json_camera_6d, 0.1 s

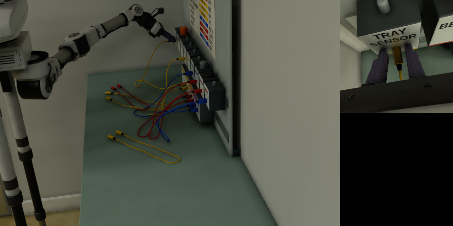R 13 -360 2315, 79 49 35, 14 42 -90, 28. Base. Camera 871, -6 -90 -43
{"arm": {"position": [0.013, -0.360, 2.315], "rotation": [0.592, -0.761, -0.265, 0.139, 0.420, -0.897], "gripper": 0.028}, "base": [0.000, 0.000, 0.000]}

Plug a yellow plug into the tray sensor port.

{"arm": {"position": [0.014, -0.359, 2.315], "rotation": [0.588, -0.763, -0.266, 0.140, 0.420, -0.897], "gripper": 0.028}, "base": [0.000, 0.000, 0.000]}
